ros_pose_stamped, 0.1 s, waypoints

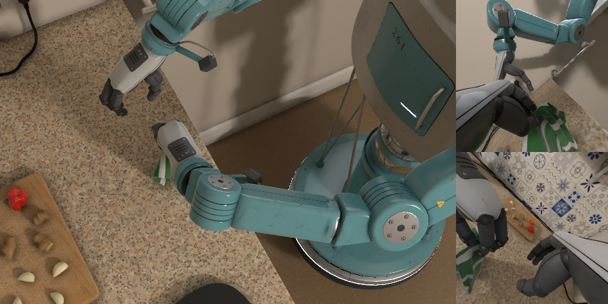R 603 -166 1033, 0 0 -100, 100 0 0, 42, tips 15 18 124, 21 75 125, 4 75 125. L 582 -67 1009, 2 -39 -92, -5 92 -40, 0, tips 16 -41 122, 21 -56 124, 4 -56 124. Camera 788 434 2094, -24 -37 -90, -88 47 4
right_pose: {position: {x: 0.6026, y: -0.1660, z: 1.0325}, orientation: {x: 0.707, y: 0.707, z: 0.001, w: 0.000}}
right_gripper: {position: 0.0416}
right_thumb: {thumb_x: 0.0151, thumb_y: 0.0184, thumb_z: 0.1243}
right_index: {index_x: 0.0211, index_y: 0.0749, index_z: 0.1250}
right_middle: {middle_x: 0.0044, middle_y: 0.0751, middle_z: 0.1252}
left_pose: {position: {x: 0.5824, y: -0.0674, z: 1.0087}, orientation: {x: -0.025, y: 0.979, z: -0.202, w: 0.004}}
left_gripper: {position: 0.0000}
left_thumb: {thumb_x: 0.0161, thumb_y: -0.0410, thumb_z: 0.1218}
left_index: {index_x: 0.0205, index_y: -0.0561, index_z: 0.1238}
left_middle: {middle_x: 0.0039, middle_y: -0.0558, middle_z: 0.1241}

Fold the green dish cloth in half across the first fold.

right_pose: {position: {x: 0.6025, y: -0.1656, z: 1.0325}, orientation: {x: 0.707, y: 0.707, z: 0.002, w: 0.002}}
right_thumb: {thumb_x: 0.0151, thumb_y: 0.0190, thumb_z: 0.1242}
right_middle: {middle_x: 0.0044, middle_y: 0.0758, middle_z: 0.1256}
left_pose: {position: {x: 0.5823, y: -0.0681, z: 1.0086}, orientation: {x: -0.025, y: 0.979, z: -0.201, w: 0.003}}
left_thumb: {thumb_x: 0.0170, thumb_y: -0.0485, thumb_z: 0.1190}
left_index: {index_x: 0.0205, index_y: -0.0491, index_z: 0.1218}
left_middle: {middle_x: 0.0041, middle_y: -0.0554, middle_z: 0.1230}
